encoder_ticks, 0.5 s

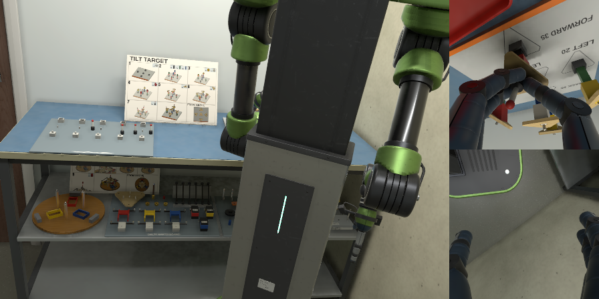R joints 0 -47 123 0 -104 0, 128 -221 758, 21 0 -98, 98 0 21, 126, tips 0 -75 146, 12 74 147, -12 74 147. L joints -9 -3 119 -49 -93 -86, 516 258 942, 45 9 -89, 1 99 11, 0, tips 0 6 142, 12 -7 145, -12 -14 147. Torso joints 653. Base. Camera -1010 -96 1509, 86 28 -42, 36 -93 12
2046,1509,3447,2048,868,2048,126,0,-75,146,12,74,147,-12,74,147,1945,2011,3402,1488,985,1068,0,0,6,142,12,-7,145,-12,-14,147,653,0,0,2048

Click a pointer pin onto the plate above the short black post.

2048,1508,3447,2047,870,2046,126,0,-75,146,12,74,147,-12,74,147,1930,2002,3432,1474,962,1090,0,0,0,139,12,-1,143,-12,-3,142,653,0,0,2048
